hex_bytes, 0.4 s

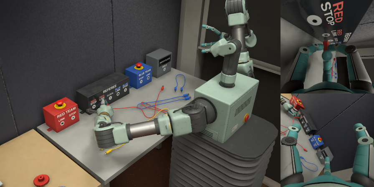R 361 641 1600, -99 7 15, 11 -36 92, 142, tips 0 -82 147, 71 41 147, -71 41 147. L -189 980 1454, -2 17 99, -29 -94 15, 15, tips 0 10 139, 11 -13 146, 18 10 95. Base. Camera 1027, 0 53 85, 100 -1 0

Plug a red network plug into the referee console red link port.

80080080080080080000080080080080080080080080080084082C8598107CF822FF5800800800800800800800800800800800800
